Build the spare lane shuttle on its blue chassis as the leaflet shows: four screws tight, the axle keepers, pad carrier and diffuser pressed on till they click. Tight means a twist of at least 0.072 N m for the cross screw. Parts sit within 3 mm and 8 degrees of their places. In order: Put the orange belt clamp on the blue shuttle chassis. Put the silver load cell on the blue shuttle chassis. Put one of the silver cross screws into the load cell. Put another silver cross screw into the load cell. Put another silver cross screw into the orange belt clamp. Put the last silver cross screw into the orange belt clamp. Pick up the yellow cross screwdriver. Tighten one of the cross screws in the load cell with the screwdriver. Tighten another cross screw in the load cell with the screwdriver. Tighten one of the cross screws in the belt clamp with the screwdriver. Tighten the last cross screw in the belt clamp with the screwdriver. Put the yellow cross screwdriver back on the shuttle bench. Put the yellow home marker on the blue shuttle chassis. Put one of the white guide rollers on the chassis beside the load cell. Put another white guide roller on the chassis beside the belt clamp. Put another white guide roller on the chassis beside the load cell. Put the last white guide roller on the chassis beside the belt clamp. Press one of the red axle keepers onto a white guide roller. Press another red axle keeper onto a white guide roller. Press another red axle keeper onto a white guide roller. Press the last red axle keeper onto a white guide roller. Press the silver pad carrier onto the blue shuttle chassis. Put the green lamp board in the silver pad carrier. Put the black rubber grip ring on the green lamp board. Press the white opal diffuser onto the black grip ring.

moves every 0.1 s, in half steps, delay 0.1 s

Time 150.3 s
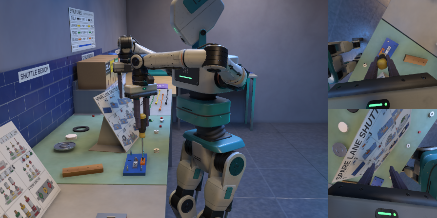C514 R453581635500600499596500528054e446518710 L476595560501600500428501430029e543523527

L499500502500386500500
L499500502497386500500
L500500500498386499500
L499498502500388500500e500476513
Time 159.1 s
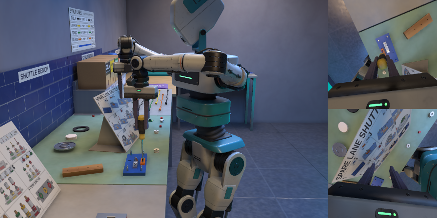C514 R453581635500600499596500528054e446518710 L476597559500600499406500535029e542528525

L500504500501616498500e498514496
L500504500501610498500
L500496500501570498500
L502490501501518498500
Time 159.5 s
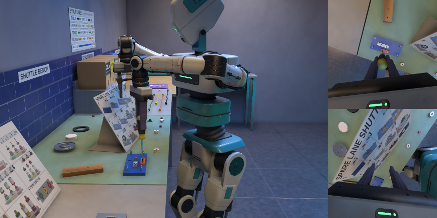C514 R453581635500600499596500528054e446518710 L475597559500600500464500593029e542531525

L503490500500456500500
L501496498500410500500e505482504
L501500498500390500500
L500498500500386500500
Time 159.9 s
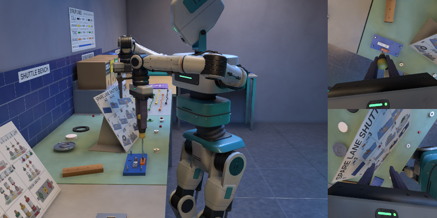C514 R453581635500600499596500528054e446518710 L476596559500600500442500582029e542529525

L500498503500386500500
L502500501500386500500
L502500501500386500500e504480505
L502500501500386500500
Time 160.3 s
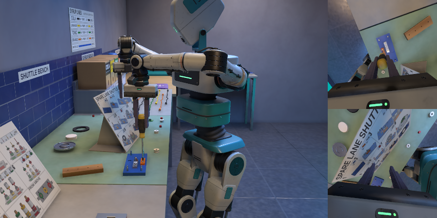C514 R453581635500600499596500528054e446518710 L476596560500600500400500509029e543527525

L500500503500388500500
L500500503500388500500
L499498502498386499500e499476512
L500498500498386499500
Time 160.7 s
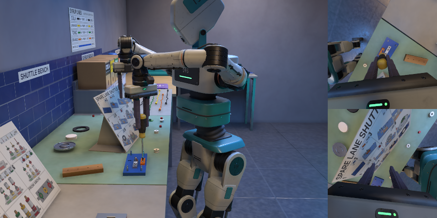C514 R453581635500600499596500528054e446518710 L476596560500600500428501431029e543523527

L499498502499386502500
L500500500499386502500
L499500502500386500500e500476513
L499500502500386500500
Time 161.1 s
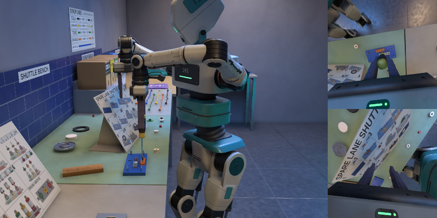C514 R453581635500600499596500528054e446518710 L476596560500600500506500400029e543518529

L497498500500386500500
L498500499500386500500
L498500499500386500500e498472519
L500498500498386499500
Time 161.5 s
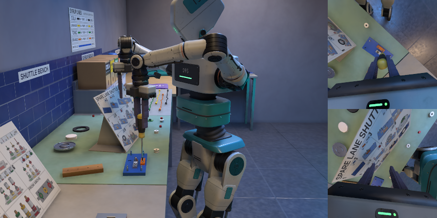C514 R453581635500600499596500528054e446518710 L475596560500600500580500440029e543514531

L498498499498386499500
L498502499500394500500
L501508498500434500500
L502512501
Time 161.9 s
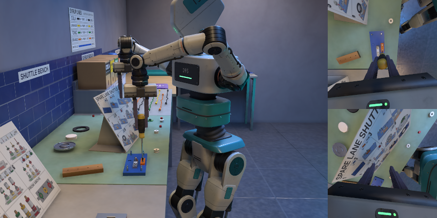C514 R453581635500600499596500528054e446518710 L475596560500600500598500520029e543508536

L500508500
L500506500500500500500
hold
hold
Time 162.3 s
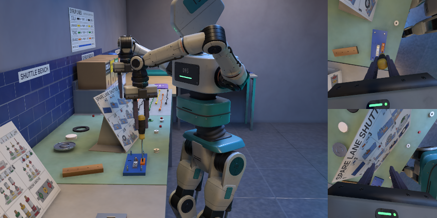C514 R453581635500600499596500528054e446518710 L475597560500600500596500530029e543508536

L500506500500546500500
L500506500501590498500
L500506500501606498500e501524483
L503506500502608501500
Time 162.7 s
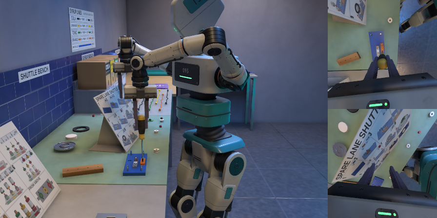C514 R453581635500600499596500528054e446518710 L475597560501600500600499498029e542510534

L503506500502608501500
L500506500502608501500
L500506500501610498500e500522487
L500506500503610500500
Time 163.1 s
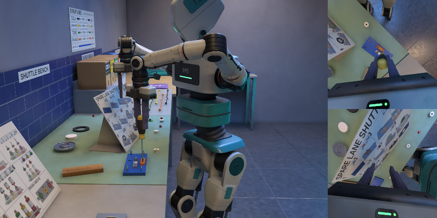C514 R453581635500600499596500528054e446518710 L476597560500600499568499427029e543515531

L503506500502608501500
L503506500502608501500
L501508498503608500500e501520488
L500508500503608500500
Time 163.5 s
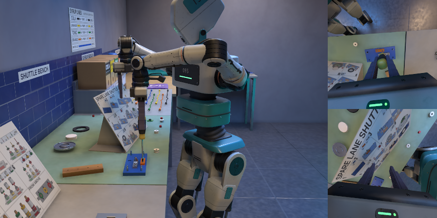C514 R453581635500600499596500528054e446518710 L476597560500600499494499400029e543519529

L500508500503608500500
L500508500503610500500
L501508498503610500500
L501508498503608500500e499516494
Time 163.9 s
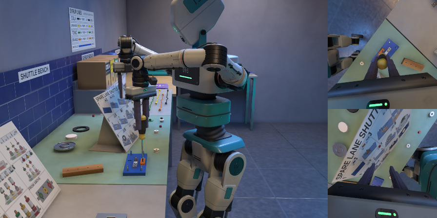C514 R453581635500600499596500528054e446518710 L476597560500600499424500435029e542523527

L500508500503608500500
L500508500501604498500
L500508500501580498500
L502508501503552500500
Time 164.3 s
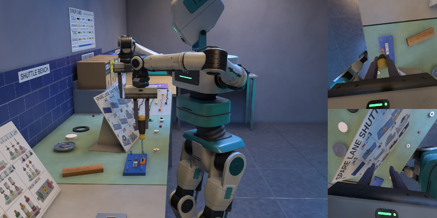C514 R453581635500600499596500528054e446518710 L476597560500600499400500508029e542526526

L503508500503528500500
L502508501
hold
hold
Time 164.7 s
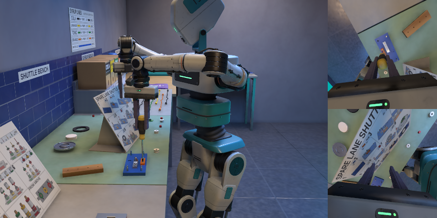C514 R453581635500600499596500528054e446518710 L476597559500600500405500530029e543528525

L502504501501492498500
L502498501501482498500
L502482501501484498500
L502466501501484498500
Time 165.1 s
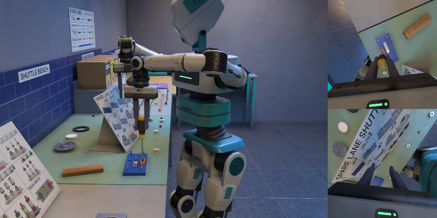C514 R453581635500600499596500528054e446518710 L476597559500600499403500524029e542527525

L501472506500454500500e501476508
L499490512500420500500e500476510
L497498513500404500500e497480510
L499498512500402500500e498482509
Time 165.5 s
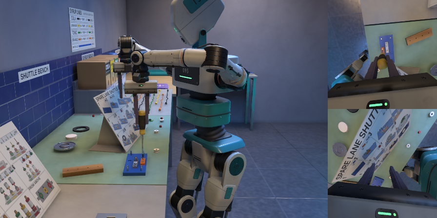C514 R453581635500600499596500528054e446518710 L476592561501600500401501489029e543523527

L500498513500402500500e498482509
L499498514500400500500e499478512
L499498514499400502500
L500498513498400499500
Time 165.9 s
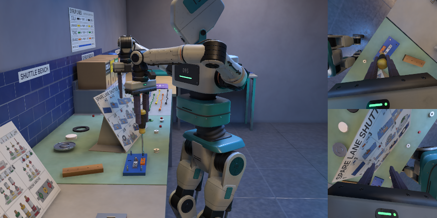C514 R453581635500600499596500528054e446518710 L476592564500600500435501424029e542519529

L500498513500400500500
L499498512500400500500
L500498513500400500500e498472519
L499498514500400500500
